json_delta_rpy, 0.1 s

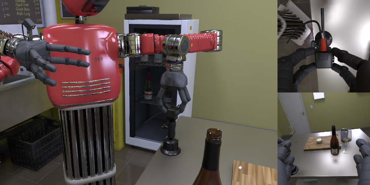R 464 -94 383, 63 75 -22, 75 -66 -11, 126, tips 18 -74 147, 18 74 147, -18 74 147, -18 -74 147. L 374 269 176, 1 0 -100, 75 66 1, 29, tips 19 22 145, 18 -23 145, -18 -22 145, -18 23 145. Camera 1078 -145 505, -88 35 -31, 37 93 1

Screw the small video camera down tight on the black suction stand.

{"left": {"grip": 0.11}}
